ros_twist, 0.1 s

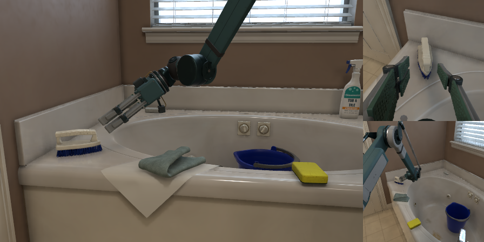R 1101 271 612, 32 75 -57, 92 -39 0, 71. Camera 130 692 847, 78 -59 -23, -60 -80 0

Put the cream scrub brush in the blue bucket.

twist: {linear: {x: 0.046, y: 0.070, z: -0.052}, angular: {x: -0.02, y: -0.03, z: 0.07}}
gripper: {position: 0.065}
